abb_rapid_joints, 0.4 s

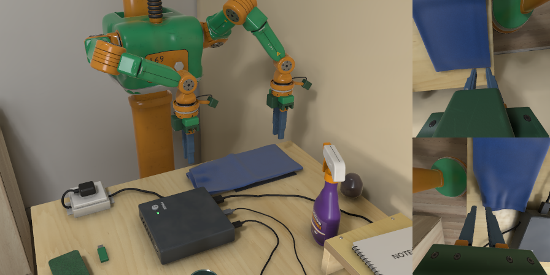R joints 103 9 -116 103 -82 64 0, 314 -12 802, 1 0 -100, 100 0 1, 20. L joints 127 -6 145 115 61 36 14, 309 292 804, -1 0 -100, -100 2 1, 20. Torso joints 717. Camera 1252 -361 1420, -80 35 -49, 41 91 -2
T_ROB_R: MoveAbsJ [103.3,8.9,-116.0,103.3,-82.2,63.9,-0.3], vmax, fine, tool0;
T_ROB_R: g_MoveTo 20.5;
T_ROB_L: MoveAbsJ [126.8,-5.9,144.6,114.9,60.9,35.6,14.2], vmax, fine, tool0;
T_ROB_L: g_MoveTo 20.0;
Set_torso [716.7];

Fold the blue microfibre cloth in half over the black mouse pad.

T_ROB_R: MoveAbsJ [103.3,8.9,-115.9,103.2,-82.0,64.0,-0.4], vmax, fine, tool0;
T_ROB_L: MoveAbsJ [126.1,-6.0,144.6,115.0,62.7,35.4,11.4], vmax, fine, tool0;
